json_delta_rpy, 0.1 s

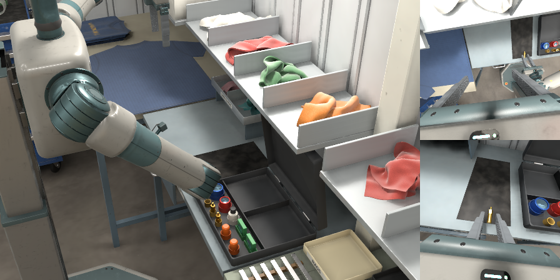R 417 121 21, 67 0 -75, 0 -100 0, 32. L 439 407 417, 0 0 -100, 0 -100 0, 128. Base. Camera 7 -1286 1191, 28 77 -58, 94 -35 -2

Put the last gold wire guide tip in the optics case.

{"right": {"position": {"x": 1.4, "y": -0.2, "z": 1.4}, "rotation": {"roll": -0.1, "pitch": 2.5, "yaw": 0.0}}}
